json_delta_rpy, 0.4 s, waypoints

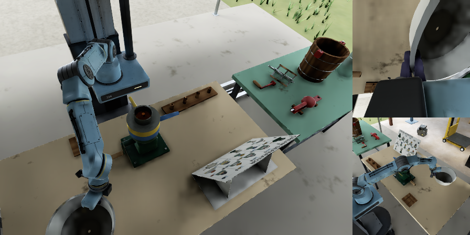R 732 -265 126, 21 -22 -95, 65 -69 31, 5. Base. Camera 1032 -191 973, -48 36 -80, 50 86 9

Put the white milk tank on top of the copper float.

{"arm": {"position": {"x": -69.9, "y": 102.0, "z": 98.1}, "rotation": {"roll": -0.4, "pitch": -0.4, "yaw": -3.2}, "grip": 0.01}}
